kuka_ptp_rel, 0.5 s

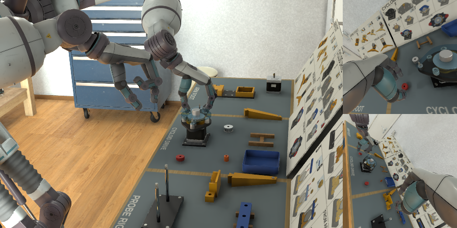R joints 84 86 -46 130 78 -52 3, 615 -333 259, 32 -6 -95, 73 65 20, 11, tips 22 36 153, 23 81 155, 9 54 92. L joints 133 42 -123 125 49 -75 112, 658 143 56, 0 0 -100, -94 -33 0, 42, tips 22 -27 153, 34 -89 154, 9 -89 155. Torso joints 441. Base. Camera 950 -1467 691, -21 90 -37, 98 22 -4

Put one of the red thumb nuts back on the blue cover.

R: PTP_REL {A1 -0.29, A2 0.09, A3 -0.23, A4 0.04, A5 -0.21, A6 0.31, A7 0.05}
R: GRIP(11.7)
L: PTP_REL {A1 -3.18, A2 -0.74, A3 -1.09, A4 -1.29, A5 -3.39, A6 0.91, A7 1.67}
L: GRIP(41.9)
SET_torso({t1 2.1})
